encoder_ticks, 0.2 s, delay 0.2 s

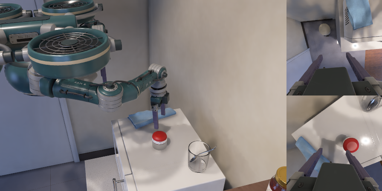R joints 80 35 -80 73 81 -87 73, 434 -193 92, 7 4 -100, -58 -81 -7, 80. L joints 88 35 -75 129 97 -102 95, 240 97 170, 0 0 -100, 0 -100 0, 80. Torso joints 910. Camera 171 -1022 761, 19 82 -53, 97 -25 -3
2958,2449,1134,2883,2965,1059,2880,80,3046,2442,1196,3512,3154,888,3124,80,910

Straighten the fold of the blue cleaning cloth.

2940,2317,1138,2782,2953,1126,2553,36,3046,2442,1196,3512,3155,888,3124,80,910
